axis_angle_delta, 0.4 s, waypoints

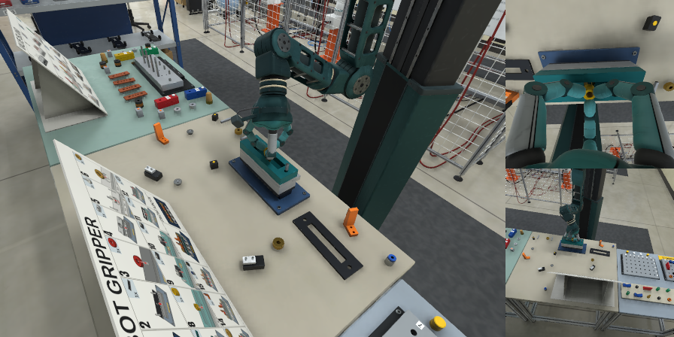R 299 127 103, 1 0 -100, -9 -100 0, 15, tips 0 -16 136, 13 8 135, -13 8 135. Base. Camera 431 658 551, -13 -72 -68, -99 14 4

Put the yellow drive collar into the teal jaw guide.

position: 0.0 0.0 -0.7; gripper: 0.0; thumb: 0.0 0.2 -0.2; index: -0.5 -0.4 -0.4; middle: 0.4 -0.2 -0.2
base: 0.0 0.0 0.0
